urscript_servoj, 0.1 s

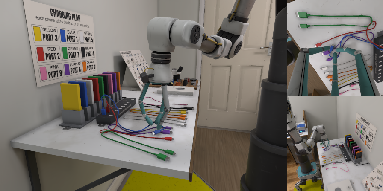R joints 15 19 -66 111 14 -100 116, 362 -11 39, 11 -6 -99, 66 -74 12, 19, tips 0 -27 199, 9 6 200, -9 5 200. Torso joints 520. Base. Camera 214 562 286, 30 -92 -25, -95 -30 -2
servoj([0.2591, 0.3309, -1.1517, 1.9412, 0.2475, -1.7493, 2.0257])
rq_move(227)
set_thumb([0.000, -0.027, 0.199])
set_index([0.009, 0.006, 0.200])
set_middle([-0.009, 0.005, 0.200])
set_torso([0.520])
set_base([0.000, 0.000, 0.0000])

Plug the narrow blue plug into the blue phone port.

servoj([0.2824, 0.3210, -1.2084, 1.9229, 0.2134, -1.7781, 1.9868])
set_index([0.010, 0.005, 0.200])
set_middle([-0.009, 0.006, 0.200])
